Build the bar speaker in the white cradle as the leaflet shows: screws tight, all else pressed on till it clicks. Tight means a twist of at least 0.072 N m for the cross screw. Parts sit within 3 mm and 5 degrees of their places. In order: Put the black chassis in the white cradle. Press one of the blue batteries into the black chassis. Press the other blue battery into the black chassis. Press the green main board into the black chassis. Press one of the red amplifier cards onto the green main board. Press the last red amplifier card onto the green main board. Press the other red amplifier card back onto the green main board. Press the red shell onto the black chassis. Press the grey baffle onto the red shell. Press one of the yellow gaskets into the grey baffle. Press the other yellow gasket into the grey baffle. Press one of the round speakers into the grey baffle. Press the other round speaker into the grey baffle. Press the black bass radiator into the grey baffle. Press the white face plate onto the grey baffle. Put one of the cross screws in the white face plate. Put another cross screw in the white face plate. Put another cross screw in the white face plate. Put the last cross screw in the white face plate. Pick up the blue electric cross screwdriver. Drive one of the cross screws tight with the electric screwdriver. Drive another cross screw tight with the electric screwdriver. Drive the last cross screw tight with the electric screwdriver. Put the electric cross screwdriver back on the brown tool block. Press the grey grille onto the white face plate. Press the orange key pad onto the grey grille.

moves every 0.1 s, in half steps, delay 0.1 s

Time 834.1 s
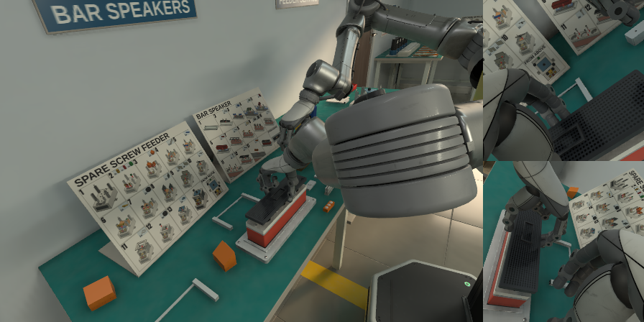C530 R531596437500600500411500454034t514526634i526575636m507575635r489543572e605507511 L512614402500600499578500437055t513485634i526414635m507414635r489454560e530530303

Lt500485498
Lt500485498
L502500501499500502500t500485498
L503504500t500485498
L503506500t500485498
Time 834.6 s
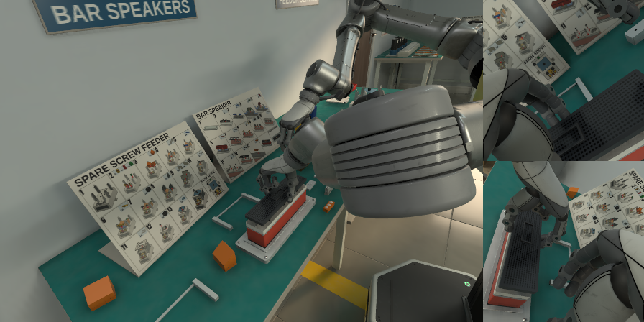C530 R531596437500600500411500454034t514526634i526575636m507575635r489543572e605507511 L512614402499600499578500437055t513485634i526414635m507414635r489454560e529530304

L503506500t500485498
Lt500485498
Lt500485498
Lt500485498
Lt500485498
Lt500485498
L502500501t500485498
L502502501t500485498
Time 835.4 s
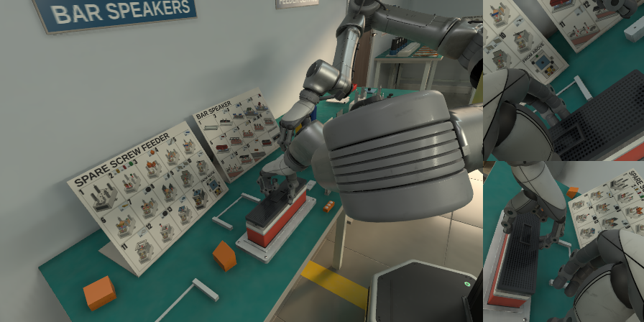C530 R531596437500600500411500454034t514526634i526575636m507575635r489543572e605507511 L512615402499600499578500437055t513485634i526414635m507414635r489454560e529531304

L503502500t500485498
L503502500t500485498
L503502500t500485498
L503502500t500485498
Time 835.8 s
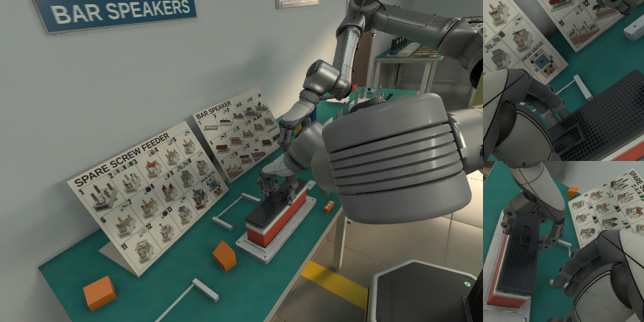C530 R531596437500600500411500454034t514526634i526575636m507575635r489543572e605507511 L512616402499600499578500437055t513485634i526414635m507414635r489454560e529532304

L502502501t500485498
L502502501t500485498
Lt500485498
L503500500t500485498
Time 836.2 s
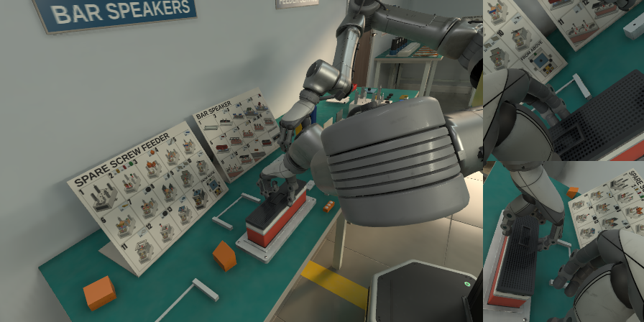C530 R531596437500600500411500454034t514526634i526575636m507575635r489543572e605507511 L512617402499600499578500437055t513485634i526414635m507414635r489454560e529533304

Lt500485498
Lt500485498
Lt500485498
Lt500485498
Lt500485498
L504498501t500485498
L504500501t500485498
Lt500485498
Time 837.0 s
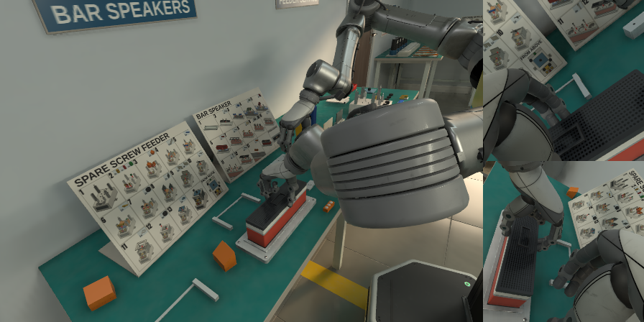C530 R531596437500600500411500454034t514526634i526575636m507575635r489543572e605507511 L512618402499600499578500437054t513484634i526414635m507414635r489454560e529533304

L503500503t500485498i499508500m500508499
L502504501t501486498i500508500m500508499
Lt501485498
Lt501484498
Lt501484498
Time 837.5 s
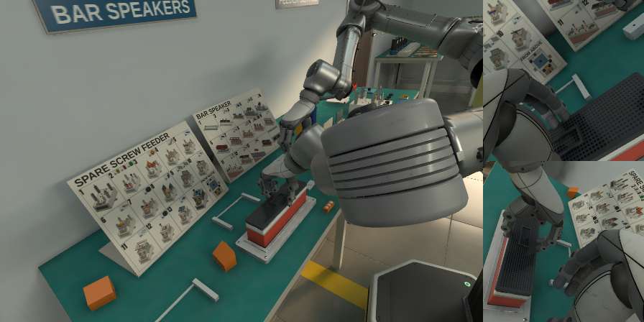C530 R531596437500600500411500454034t514526634i526575636m507575635r489543572e605507511 L512617403499600499578501437051t513483634i526417636m507416635r489454560e529533304

Lt501484498
Lt501484498
Lt501484498
L504508498t501483498
L504508498500498500500t501483498
L504510498t501484498i499508499m500508499
L501512498498500499500t501484498
Lt501484498
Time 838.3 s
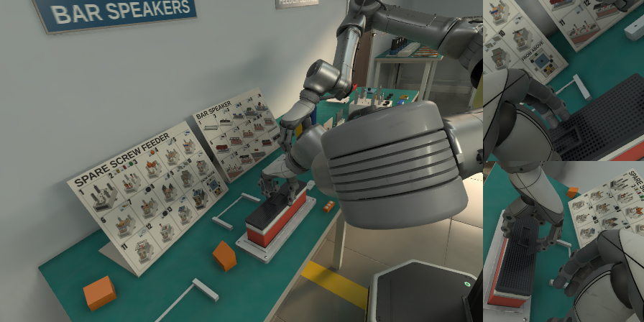C530 R531596437500600500411500454034t514526634i526575636m507575635r489543572e605507511 L513618403498600500578501438051t513483634i525417636m507416635r489454560e529534305

L501514496t501484498
Lt501483498
L501514496t501483498
Lt501484498
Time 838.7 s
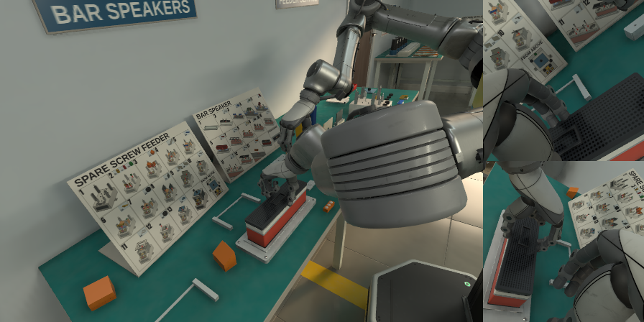C530 R531596437500600500411500454034t514526634i526575636m507575635r489543572e605507511 L513618403499600499578501438051t513483634i525417635m507416635r489454560e529534305

L503514497t501483498
Lt501482498
Lt501487498i500506500m499507499
Lt501488498i500506500m499508499
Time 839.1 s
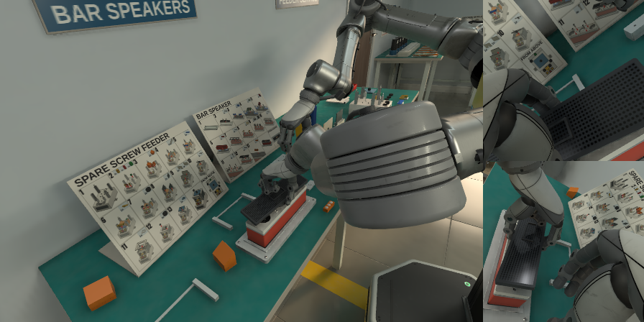C530 R531596437500600500411500454034t514526634i526575636m507575635r489543572e605507511 L513618403499600500578501438040t514476634i525421635m507418635r489454560e529534305

Lt500488498i500506499
Lt501488498i500506499m500509498
Lt501487498i500507499m500510498
Lt501487498
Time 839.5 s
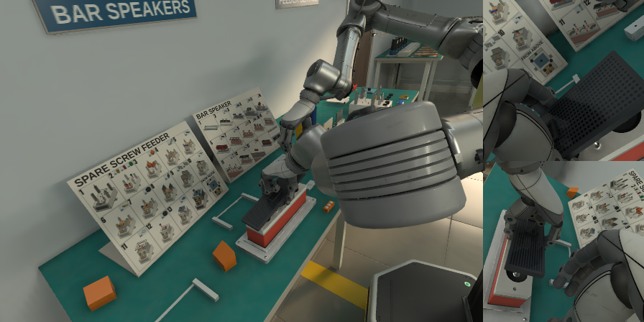C530 R531596437500600500411500454034t514526634i526575636m507575635r489543572e605507511 L513617403499600500579501438037t515474633i525422635m507419635r489454560e529534305

Lt500489498
Lt499494499m500509498
Lt498508502i500498501m500500501r500501503
L507510495t499504501i500499500m500501500r500503511
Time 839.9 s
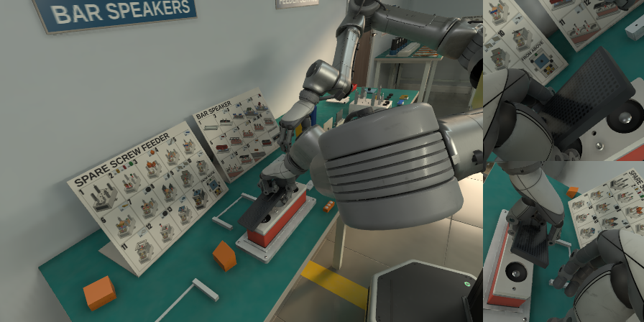C530 R531596437500600500411500454034t514526634i526575636m507575635r489543572e605507511 L512618403498600500578502438029t516467632i525424635m507421635r489454560e529534304

L507508495t499498500i500503500m500505499r500502508
L507504498t500492498i499506499m500508498r500500502
L506502500t500492498i499507499r500500497
L507500498t500494499r500500497
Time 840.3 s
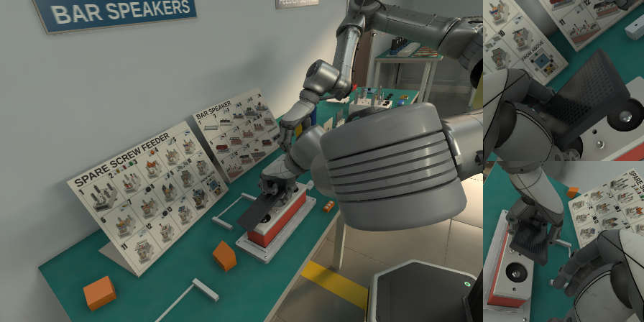C530 R531596437500600500411500454034t514526634i526575636m507575635r489543572e605507511 L512618403498600500578501438027t516465632i525423635m507421635r489456566e529534304

L507498498t499498500i500505500m500506499r500499497
L507496498t499500501i500504500r500499497
L505494497t499502501m500505499r500499497
L504494498t499502501i500503500r500499498
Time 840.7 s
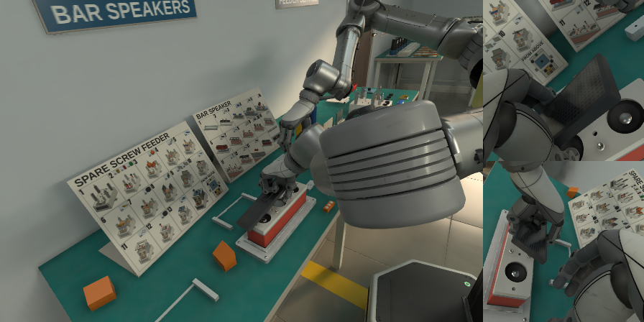C530 R531596437500600500411500454034t514526634i526575636m507575635r489543572e605507511 L512617403499600499578501438028t516467633i526424635m507422635r489455562e529533304

L504494498t499503501r500499500
Lt499501500r500500502
L502496501r500501503
Lm500500501r500501503
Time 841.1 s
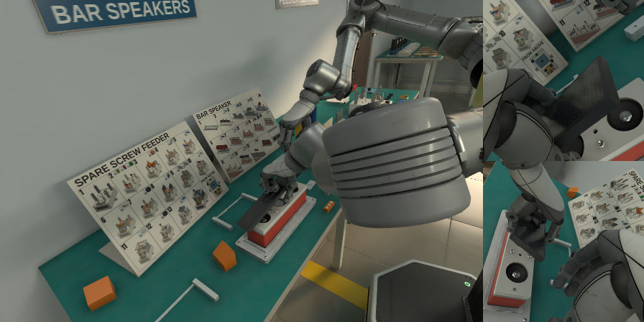C530 R531596437500600500411500454034t514526634i526575636m507575635r489543572e605507511 L513616402499600499578500438027t515469633i526426635m507426634r489455564e529533304

Lt500501501r500501503
Li500499500m500499500r500501503
Lt500499500i500499500r500500501
Lt500499499i500501500m500500499r500499498
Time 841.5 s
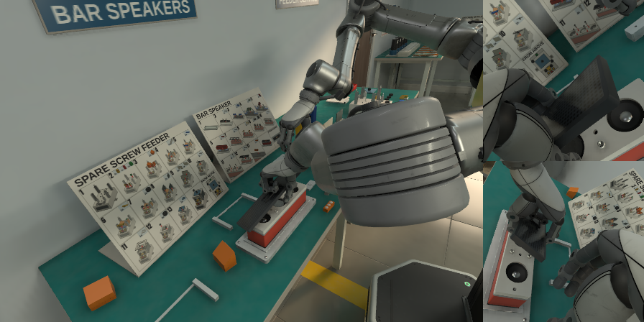C530 R531596437500600500411500454034t514526634i526575636m507575635r489543572e605507511 L512616402499600499578500438029t515470634i526425635m507425635r489456567e529533304

Li500501500
Lt500501500i500499500m500499500
Lt500502500m500498500
Lt500503500i500497500m500497500
Lm500499500
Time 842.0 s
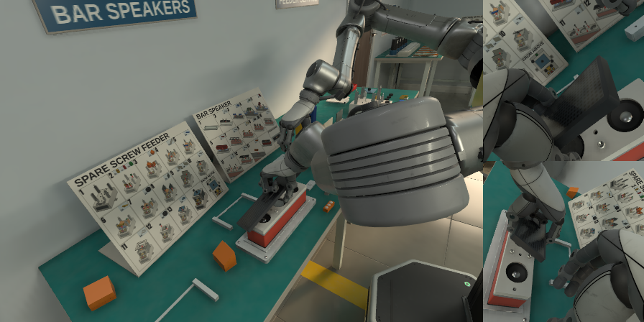C530 R531596437500600500411500454034t514526634i526575636m507575635r489543572e605507511 L512616402499600499578500438031t515471633i526424635m507424634r489455565e529533304

Lt500500499i499500500m500501500
Lt500502500i500498500m500499500
hold
hold
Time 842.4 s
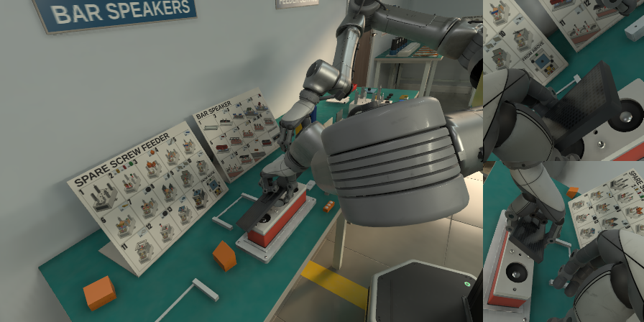C530 R531596437500600500411500454034t514526634i526575636m507575635r489543572e605507511 L512616402499600499578500438034t515473633i525421635m507423634r489455565e529533304

hold
Lt499504501i500498500m500498501r500501502
Lt499505501m500497501r500501504
Lr500501505
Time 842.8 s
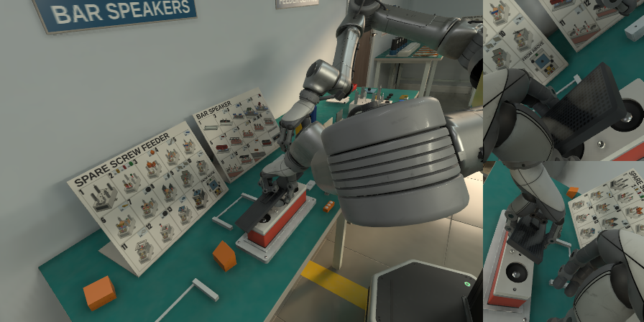C530 R531596437500600500411500454034t514526634i526575636m507575635r489543572e605507511 L512616402499600499578500438040t514476634i526419636m507420635r489455566e529533304

Lt500502500r500501504
Lt500501500
Li500501500
Lt500503500i500498500m500498500r500500501
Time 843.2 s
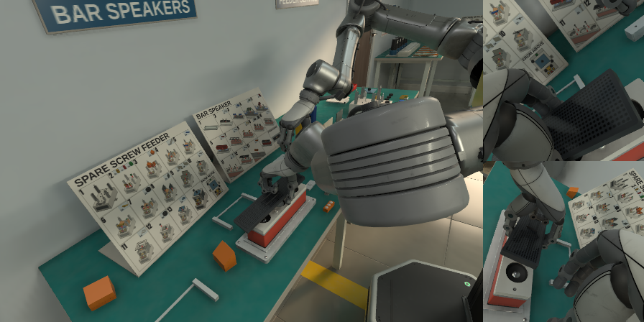C530 R531596437500600500411500454034t514526634i526575636m507575635r489543572e605507511 L512616402499600499578500438044t514479634i526418636m507419635r489457570e529533304

hold
hold
Li499500500
Lt500502500i500499500m500498500
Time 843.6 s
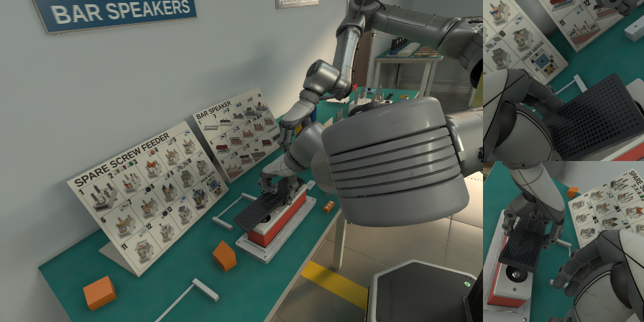C530 R531596437500600500411500454034t514526634i526575636m507575635r489543572e605507511 L512616402499600499578500438049t513482634i526417636m507417635r489457571e529533304

hold
Lt500501500
Li500499500
hold
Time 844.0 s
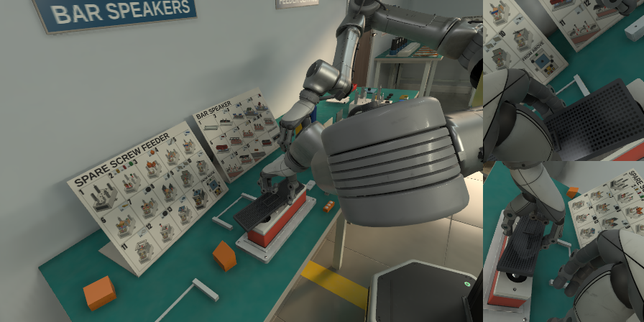C530 R531596437500600500411500454034t514526634i526575636m507575635r489543572e605507511 L512616402499600499578500438052t513483634i526416636m507415636r489457571e529533304

hold
Lt500501500i500499500m500498500
L503500500
Li500499500
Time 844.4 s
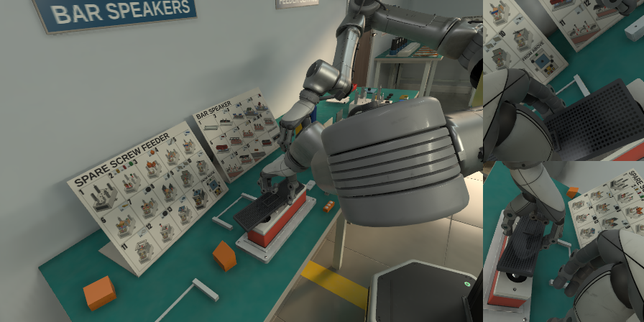C530 R531596437500600500411500454034t514526634i526575636m507575635r489543572e605507511 L512616402499600499578500438053t513484634i526414636m507414636r489457571e529533304

L503500500t500501500i500499500
L502500501t500502500i500498500m500499500
L503500503
L504500501e498496506
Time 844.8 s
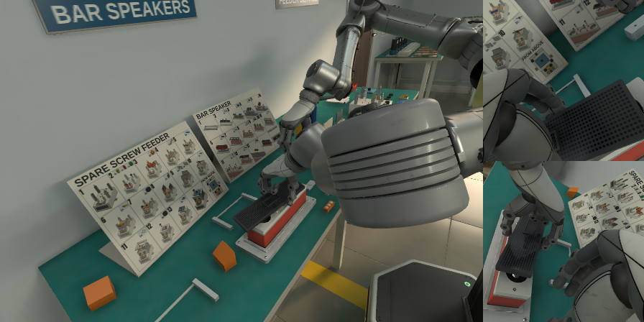C530 R531596437500600500411500454034t514526634i526575636m507575635r489543572e605507511 L512617403499600499578500438057t513485634i526413636m507412636r489457571e529533304

L503500500t500501500i500499500m499499500
Lt500503500i500498500m499498500
Li500498500m500498500
hold
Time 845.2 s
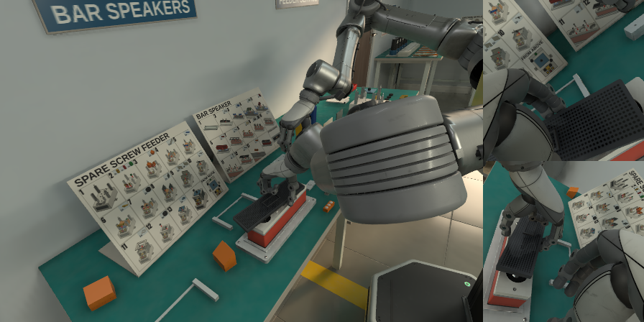C530 R531596437500600500411500454034t514526634i526575636m507575635r489543572e605507511 L512617403499600499578500438060t512487634i526411636m507411636r489457571e529532305

hold
hold
Lt500501500i500498500m500498500
Lt500502500
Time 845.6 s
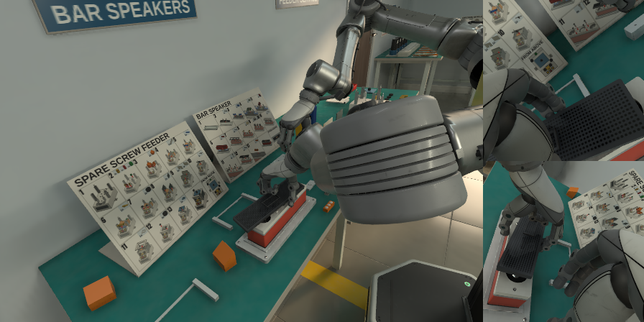C530 R531596437500600500411500454034t514526634i526575636m507575635r489543572e605507511 L512617402499600499578500438062t512488634i526410636m507410636r489457571e529532305

Li500498500
hold
hold
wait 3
L500498503t500502500i500498500m500497500
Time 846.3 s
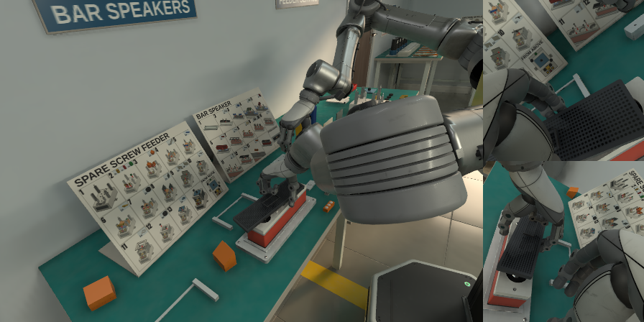C530 R531596437500600500411500454034t514526634i526575636m507575635r489543572e605507511 L512617402499600499578500438066t512490634i526408636m507408636r489457571e529532305

L499496504m500498500
L499494504502502501500t500503500i500497500m500497500
L500494503i500499500m500499500
L500496500503504503500t500501500
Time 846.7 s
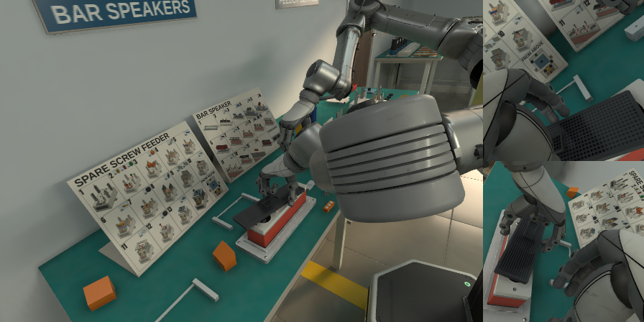C530 R531596437500600500411500454034t514526634i526575636m507575635r489543572e605507511 L512617403499600500578501437071t511493634i526405636m507405636r489457571e529532305

L501496498505504504500
L501498498503504503500
L503498500503504503500
L503498500504504501500
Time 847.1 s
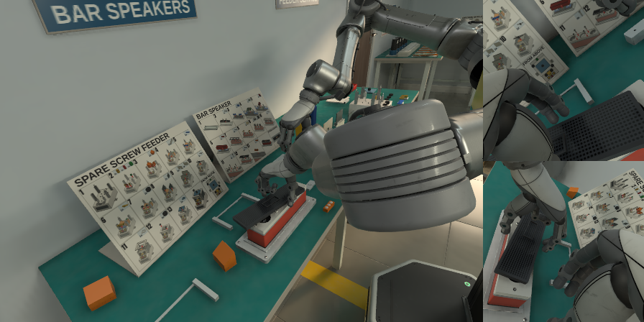C530 R531596437500600500411500454034t514526634i526575636m507575635r489543572e605507511 L511616403497600502576504435071t511493634i526406636m507405636r489457571e530533303

L503496500506504502500t500499500m500501500
L501496498505504504500t500496500i500502500m500502500r500500499
L501496498503506503500t500499500i500501500m500501500r500500501
L501496498504506501500r500500501
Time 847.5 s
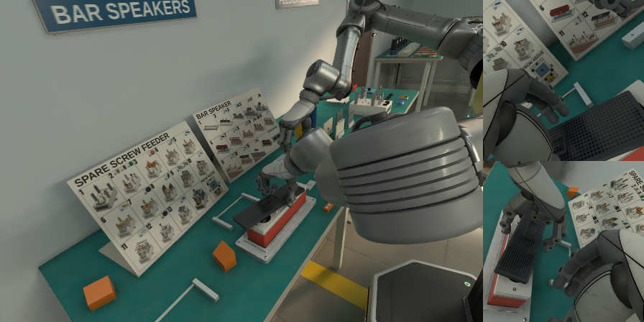C530 R531596437500600500411500454034t514526634i526575636m507575635r489543572e605507511 L511616403495600505574507433068t512491634i526407636m507406636r489457571e531534300

L501496498506504502500
L501498498505504504500
L501498498503504503500r500500499
L501496498503504503500
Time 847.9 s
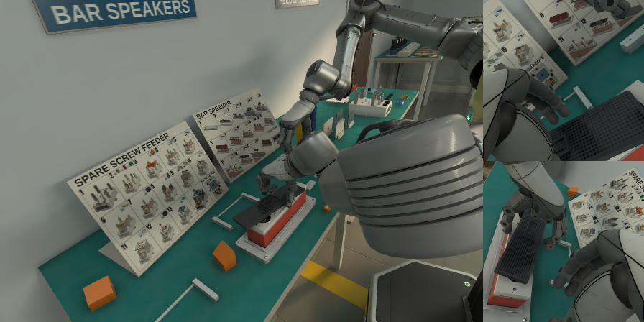C530 R531596437500600500411500454034t514526634i526575636m507575635r489543572e605507511 L511616403493599509571511430069t512491634i526407636m507406636r489457572e532535298

L501496498503504503500
L501496498504504501500
L501496498506504502500
L501498498505504504500
